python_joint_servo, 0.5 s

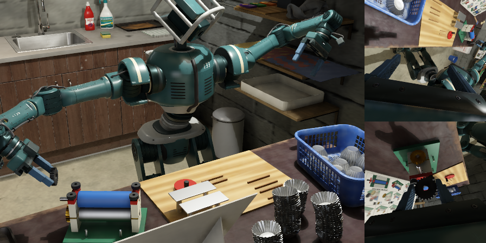R joints 70 85 -62 50 -52 104 84, 382 -593 179, 27 65 -71, -93 38 0, 48. L joints 54 113 -30 100 148 -104 12, 264 420 346, 10 -61 -79, -2 -79 61, 110. Torso joints 383. Base. Camera 1522 -715 851, -82 39 -42, 43 90 0
right.servo_j([1.228, 1.479, -1.079, 0.865, -0.915, 1.807, 1.465])
right.gripper.move(0.048)
left.servo_j([0.951, 1.966, -0.525, 1.745, 2.581, -1.807, 0.202])
left.gripper.move(0.110)
torso.move(0.383)
base.move(0.000, 0.000, 0.000)

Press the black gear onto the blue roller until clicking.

right.servo_j([1.169, 1.448, -1.279, 0.813, -0.779, 1.656, 1.393])
right.gripper.move(0.039)
left.servo_j([0.952, 1.967, -0.526, 1.746, 2.581, -1.806, 0.202])
